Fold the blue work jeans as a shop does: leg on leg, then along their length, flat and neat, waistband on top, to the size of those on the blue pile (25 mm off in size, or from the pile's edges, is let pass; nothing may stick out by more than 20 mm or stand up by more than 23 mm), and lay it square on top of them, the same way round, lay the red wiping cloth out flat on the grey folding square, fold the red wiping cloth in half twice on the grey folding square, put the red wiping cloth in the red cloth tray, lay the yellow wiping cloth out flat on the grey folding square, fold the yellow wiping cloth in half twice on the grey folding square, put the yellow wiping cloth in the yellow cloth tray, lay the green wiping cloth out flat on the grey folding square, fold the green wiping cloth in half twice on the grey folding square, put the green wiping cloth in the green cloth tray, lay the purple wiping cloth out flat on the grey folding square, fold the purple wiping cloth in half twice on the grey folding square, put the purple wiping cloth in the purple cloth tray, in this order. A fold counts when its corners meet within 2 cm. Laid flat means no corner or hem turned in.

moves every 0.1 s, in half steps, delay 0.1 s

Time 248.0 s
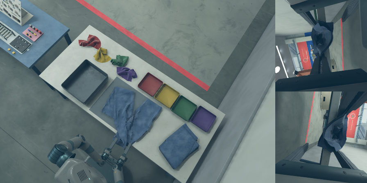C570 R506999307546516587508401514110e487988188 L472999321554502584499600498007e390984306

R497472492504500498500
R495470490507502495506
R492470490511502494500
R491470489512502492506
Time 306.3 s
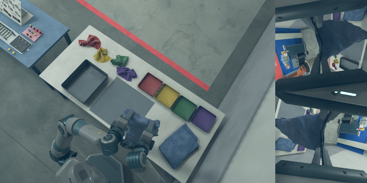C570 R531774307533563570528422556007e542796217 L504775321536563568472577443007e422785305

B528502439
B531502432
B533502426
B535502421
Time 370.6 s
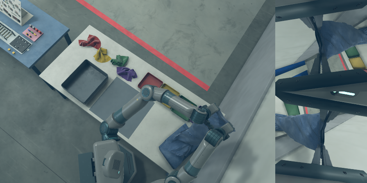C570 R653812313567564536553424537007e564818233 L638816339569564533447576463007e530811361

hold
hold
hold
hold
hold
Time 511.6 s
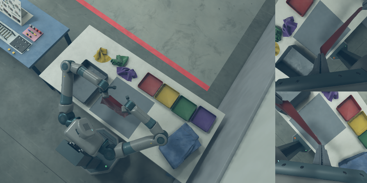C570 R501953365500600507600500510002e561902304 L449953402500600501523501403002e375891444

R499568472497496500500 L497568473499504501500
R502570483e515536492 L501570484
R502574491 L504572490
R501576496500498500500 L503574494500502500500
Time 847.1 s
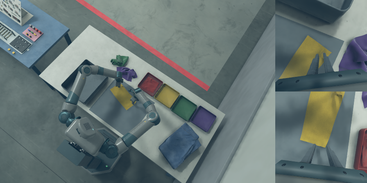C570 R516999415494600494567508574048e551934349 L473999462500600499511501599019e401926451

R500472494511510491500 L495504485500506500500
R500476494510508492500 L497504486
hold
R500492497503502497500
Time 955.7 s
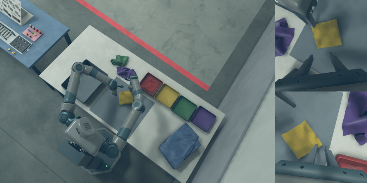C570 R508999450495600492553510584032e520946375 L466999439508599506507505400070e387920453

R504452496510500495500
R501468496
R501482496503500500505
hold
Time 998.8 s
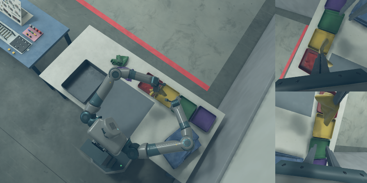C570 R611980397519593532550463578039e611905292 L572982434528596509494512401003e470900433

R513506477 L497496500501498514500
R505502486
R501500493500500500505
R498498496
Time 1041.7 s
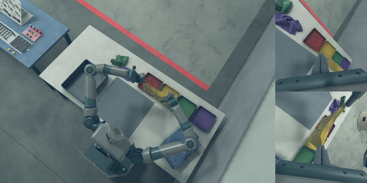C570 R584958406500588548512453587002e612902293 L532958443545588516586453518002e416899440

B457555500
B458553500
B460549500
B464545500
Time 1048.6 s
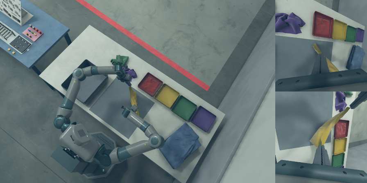C570 R515983379529590533563457564002e551897297 L502983441540590483584456469002e391924440

R438564484497498497500 L440564480504504498500
R437566483497498497500 L440566480504504498500
R435566482494496497500 L437566480
R434566480 L435566482503504500500
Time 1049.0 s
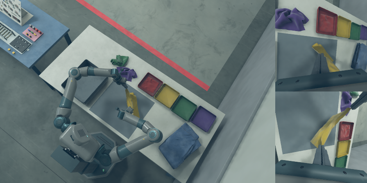C570 R506993377530590532561456566002e548899308 L493993439541590485583457466002e381927443

R435568479496496499500 L434568483503504500500
R434568480496496499500 L434568483506506500500
R435570482496494499500 L436568485506506500500e448528507
R434570483494494497500e457546591 L436570485506506500500
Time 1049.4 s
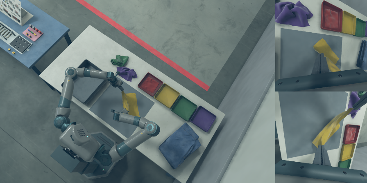C570 R496999374531590530559457568002e544904321 L483999437541590486582457463002e371932445

R434570483494494497500 L434572483506506500500
R434568483494494497500 L434570483506506500500
R434570483494494497500 L430570482506506503500
R433570482494494500500 L431568480506508503500
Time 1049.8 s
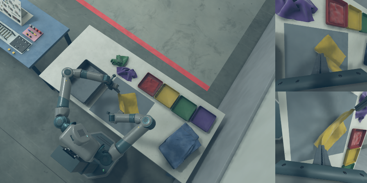C570 R486999372531591528556459572002e537912335 L473999435541590487581458459002e363936446

R434568483494492500500 L431566480506508503500
R435566482494492500500 L433566482507508504500
R437562483493490499500 L433564482507508504500
R438560482492490500500 L434560483507510504500
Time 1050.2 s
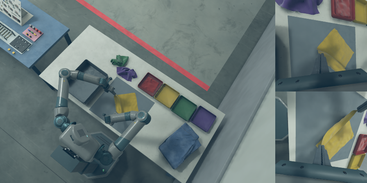C570 R476999370531592526553461575002e530922347 L462999432539592489580461455002e355941446

R441554481493490502500 L438554484507510504500
R441548481493492502500e454548542 L441550484504508504500
R445542483494494503500 L446544485504508504500e471516496
R446540485494494503500 L447538484503506506500
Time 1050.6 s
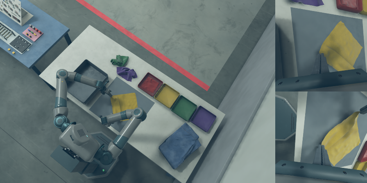C570 R467999368529593524550464579002e522931355 L452999430537593490578464450002e348945446

R453534487494494503500 L451532485505506507500
R458532486494494503500 L458528486503506506500
R467526489496496504500 L467524489503504506500
R473522491497498506500 L476520491502504507500
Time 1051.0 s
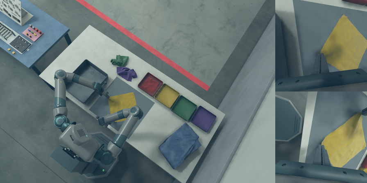C570 R459999366527594522548467581002e515937360 L445999429534594491578467447002e344946445

R480516495499498507500 L481514494499502507500
R486512495 L487510496
R491506495499500504500 L493506496499500504500
hold
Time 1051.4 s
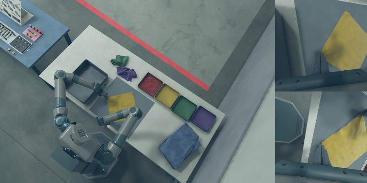C570 R456999365524595522548469582002e514941361 L442999428531595490578469446002e343947445

hold
hold
L500498497
hold
R503498497 L501498496
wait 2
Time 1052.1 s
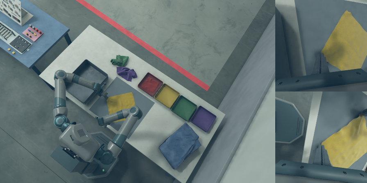C570 R456999365524595521548470582002e514942361 L441999428530595490578470446002e343947445

R503500497 L503498497
hold
hold
hold
R500498497502500504500 L501498499499500501500
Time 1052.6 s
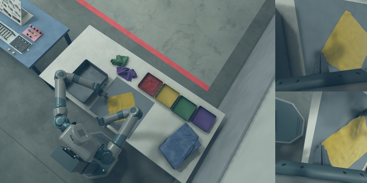C570 R456999365524595521548470582002e514942361 L442999428530595490578470446002e343947445

R500500497502500507500 L500500500496500504500
R500500497503500511500 L500500503493498510500
R500502497502500515514 L499502504491498513514
R498502496498502517507 L496500504495498517507
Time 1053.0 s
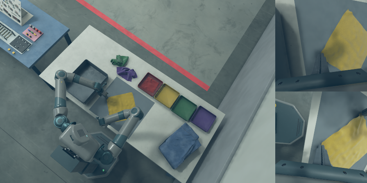C570 R456999365520595522550471582002e516942360 L442999428527595488579470447002e344947445

R498500493494502516512 L493500505501500517507
R495500490487500515500e530498482 L489498503507500520500e541480505
R492498488482500514520 L487498505509500519508
R492498488482500514500 L487496505512500519500
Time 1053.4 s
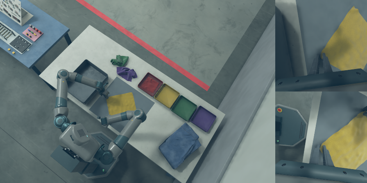C570 R456999364512598518552478582022e522942356 L441999429518598488582478447023e349946446

R492496488482500514504 L490494505512500519504
R495494490484500512500 L493492502514500518500
R497488492485500511503e516480485 L494490500512500516503
R498482496486500509500 L499482499511500515500
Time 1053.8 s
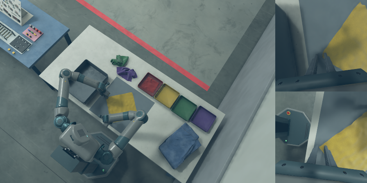C570 R455999363506599509553490584029e526941353 L439999430509599494584490446029e355942446

R500474500486500509503 L503474497509500514503
R501472501489500506500 L504472496506500511500
R501474501492500506500 L503474494505500510500
R500482500 L503480494
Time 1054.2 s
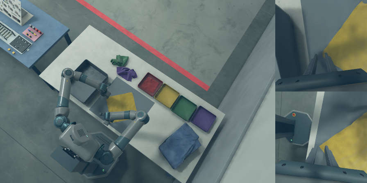C570 R455999363501600502554498584032e528937351 L439999430502600499584498446032e361939446

hold
L500494497
hold
hold
R501504496 L501504496
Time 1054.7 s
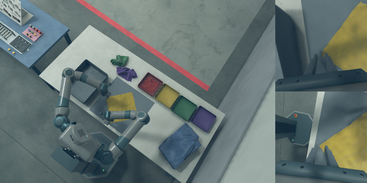C570 R454999363500600500554500584032e529935350 L439999430500600500584500446032e363937446

R501510496 L504510493
R501518493 L505518488
R500524492 L506522487
R500526492 L505522488
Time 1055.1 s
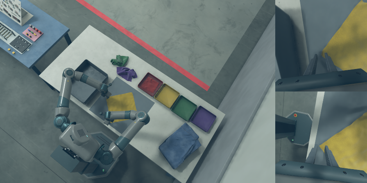C570 R455999363500600500554500584032e529936350 L440999429500600500584500446032e364938446

R500524494 L504520493
R501522496 L501516496
R500518494500500500497 L500512497500500500497
R498514496
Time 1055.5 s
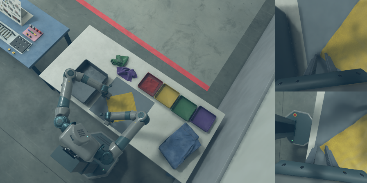C570 R455999362500600500554500584032e529940350 L440999428500600500584500446032e365941446

R500508497500500500496 L501502499500500500490
R503502500 L503500497501500499496
R504502501500500500496
R506502505 L504498496
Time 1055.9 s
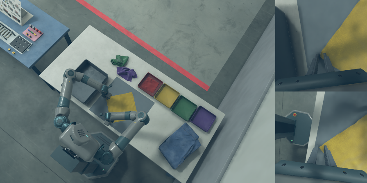C570 R455999362500600500554500584020e529941350 L441999428500600500584500446022e365941446

R506502505500500500496 L505498494500500500494
R506502505
R504502504 L504498496
L503498497
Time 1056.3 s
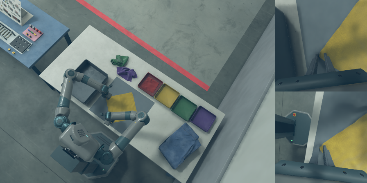C570 R455999363500600500554500584016e530941350 L441999428500600500584500446025e366942446

hold
R503502500
hold
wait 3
R501502499500500500497 L501498496500500500497
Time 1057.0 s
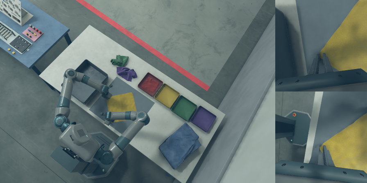C570 R456999364500600500553500584016e530941350 L441999428500600500584500446016e366942446

L503498497500500500496
hold
hold
R501502499500500500497 L503498497
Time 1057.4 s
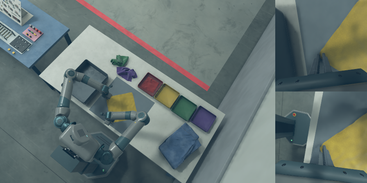C570 R456999364500600500553500585013e530941350 L442999428500600500584499446012e366942446

R503502500 L504498496
L504498496501500501497
R503502503 L505498494501500501509
hold
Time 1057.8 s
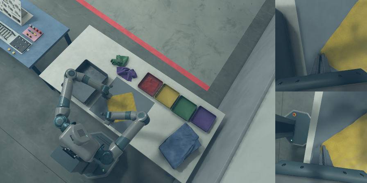C570 R456999364500600500553500585010e530941350 L442999427500600500584500446008e367942446

L503498494500500500500
hold
R501502499500500500497 L500498497500500500497
hold
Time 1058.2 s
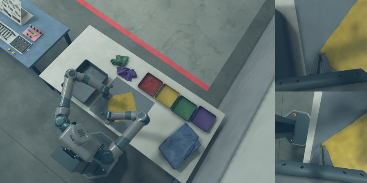C570 R456999364500600500553500585010e530941349 L443999427500600500584500446011e368942446

R501504499500500500506 L501498499500500500504
hold
hold
R501504499500500500497
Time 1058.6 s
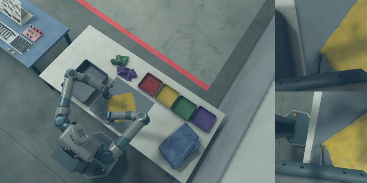C570 R456999364500600500553500585010e530941349 L443999427500600500584500446010e368942446

hold
R500504497500500500505
hold
L500498497
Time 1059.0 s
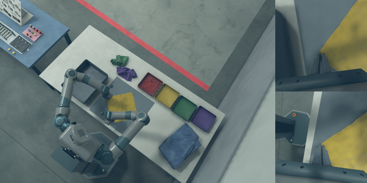C570 R456999364500600500553500585010e530941349 L443999427500600500584500446010e368942446

R500504497499500499497
hold
hold
R500504497500500500509
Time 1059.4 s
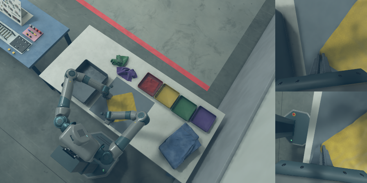C570 R456999364501600500553500585010e530941350 L443999427500600500584500446010e368942446

hold
hold
hold
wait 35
R501504499499500501497 L500498497500500500497
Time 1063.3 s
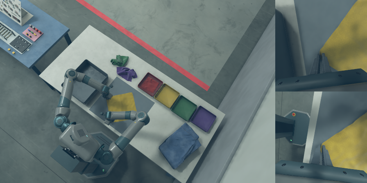C570 R456999364500600501553499585009e530941350 L443999427500600500584500446010e368942446

R501502499
hold
R503502497500500500506 L501498499500500500506
hold
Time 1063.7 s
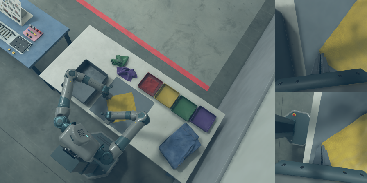C570 R456999365500600500553500585003e530941349 L443999427500600500584500446003e368942446

hold
R501502499500500500497 L503498497500500500497
hold
R501502499 L504498496
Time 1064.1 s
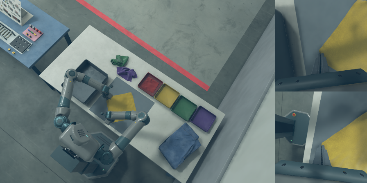C570 R456999365500600500553500585002e530941349 L443999427500600499584500446002e368942446

R503502500e501504499 Le510496498
L504498496
hold
R503502500 L501498496
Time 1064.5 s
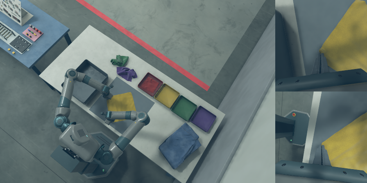C570 R456999365500600500553500585002e530941349 L444999426500600499584500446002e369941446

L500500497
hold
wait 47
R501496496500502500500 L501494499
R503488497 L503486497500498500500
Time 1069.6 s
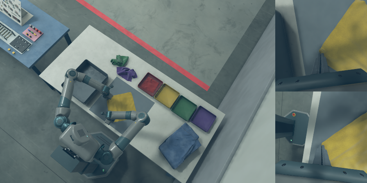C570 R457999365500600500553500585002e530941349 L444999426500600499584500446002e369941446

R507476498503504500500 L507476498497496500500
R508462500506506500500 L508466500496494499500
R513456501507508501500e518464481 L511460499493494499500
R516452501509510502500 L514456499491492498500
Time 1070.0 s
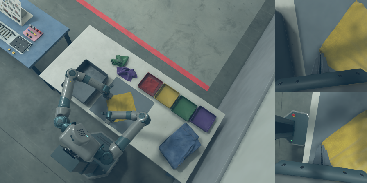C570 R457999365500600501555499584002e531939348 L444999426500600498585499447002e369940446

R518452501507512504500 L516456501493490499500
R520454502506516505500 L517456502493486502500
R523454502503520506500 L520454502494480503500
R523454502502524507500 L523454502495476506500
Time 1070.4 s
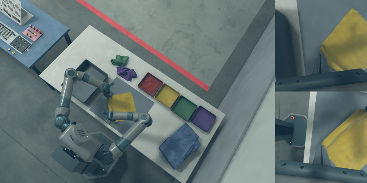C570 R460999366498600505560497580002e535933344 L447999427501600494588497452002e368937446

R524454503503526508500 L526454502493474507500
R526456504503528508500 L529456504493472507500
R530462503502530510500 L531458504493470507500e538480494
R531464504502532510500 L531464504495468509500
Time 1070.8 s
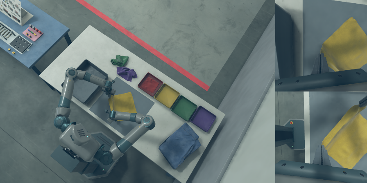C570 R464999366495600507570498571002e540929337 L450999428498600491593498464002e371934446

R534466504501538511500 L533466506496462510500
R534468504501542511500 L536468508496458510500
R536470505499544513500e536492443 L537470510496456510500
R534474507498544511500 L536474508496458510500
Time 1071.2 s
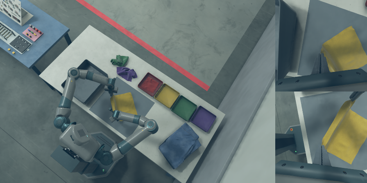C570 R469999367491599509582502557002e547927328 L456999429496599487598502483002e377931445

R530480506499536510500 L530480506498464509500
R523484505499528507500 L523484502499472507500
R514490502499518504500 L513490501
hold
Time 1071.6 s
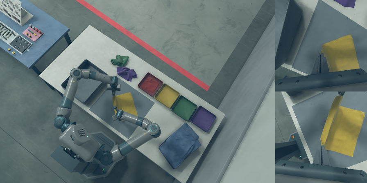C570 R474999368487599511592508538002e551926321 L461999430493599484600507503002e383930443

R501498499500504500500 L501498499500496500500
R499498499 L499498499
hold
hold
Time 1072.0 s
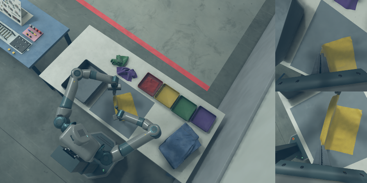C570 R475999369487599511594508534002e552926320 L462999430493598484599508507002e384930443

hold
hold
hold
R497498500 L497498500
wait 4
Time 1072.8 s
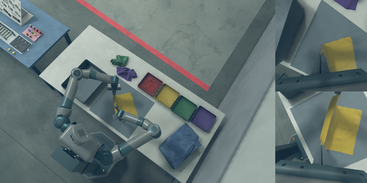C570 R474999369487599511593508535002e551926320 L461999430493598484599508507002e384930443

B503497500
B512488500
B524477501
L508502500 B534469502
